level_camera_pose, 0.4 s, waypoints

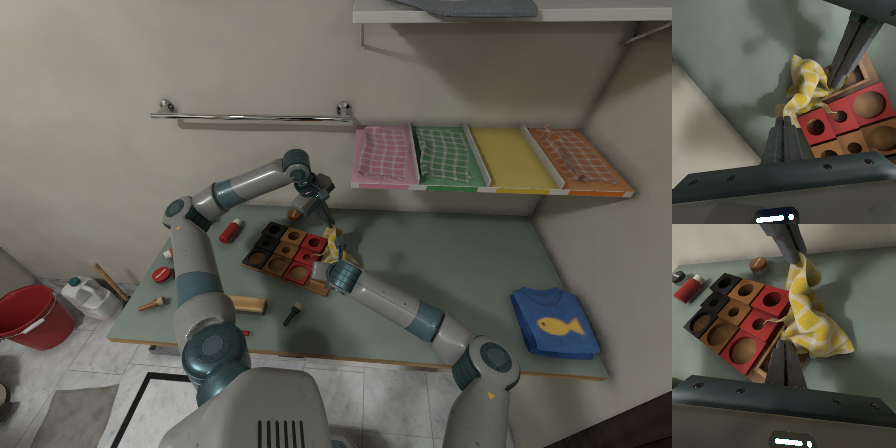R -57 801 601, -25 72 64, 95 30 3, 2. L -40 708 718, 29 95 12, -64 29 -71, 3. Base. Camera 834, -2 71 71, 100 3 0
R486700400475572564595530503002 L490677429529595512436529429003 B500500500

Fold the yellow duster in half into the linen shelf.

R486706400475575561595531502001 L490676430529595513436530429001
